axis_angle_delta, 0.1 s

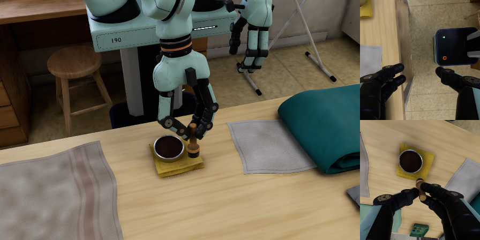R 738 -86 108, 23 9 -97, -24 97 4, 0, tips 0 -13 175, 15 10 177, -15 11 177. L 491 134 103, 0 -19 -98, -100 0 0, 71, tips 0 48 177, 15 -46 178, -15 -46 178. Camera 1260 -251 630, -72 19 -67, 27 96 0

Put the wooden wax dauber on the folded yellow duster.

right position: 0.0 0.1 -1.0; rotation: 0.03 1.00 0.00 5.4; gripper: 0.0; thumb: 0.0 0.8 -0.3; index: 0.0 -0.6 -0.2; middle: 0.0 -0.7 -0.3
left position: 0.0 0.0 0.0; gripper: 7.2; thumb: 0.0 0.0 0.0; index: 0.0 0.0 0.0; middle: 0.0 0.0 0.0
